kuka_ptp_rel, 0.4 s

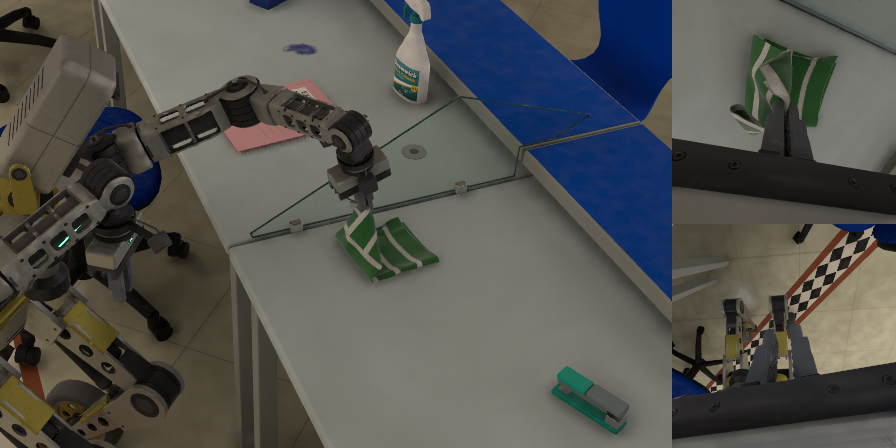R joints 140 40 -95 99 -46 109 -124, 330 -161 251, 0 1 -100, 16 -99 -1, 15. L joints 115 39 -102 64 90 -103 -19, 555 348 130, 10 25 -96, 63 73 26, 3. Torso joints 151. Camera 1048 -1122 1346, -27 72 -63, 92 38 4

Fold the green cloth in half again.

R: PTP_REL {A1 -0.04, A2 -0.05, A3 -0.02, A4 -0.07, A5 -0.03, A6 0.00, A7 -0.04}
L: PTP_REL {A1 -0.96, A2 -0.80, A3 -0.59, A4 -2.31, A5 -1.25, A6 0.93, A7 -1.70}
L: GRIP(3.4)
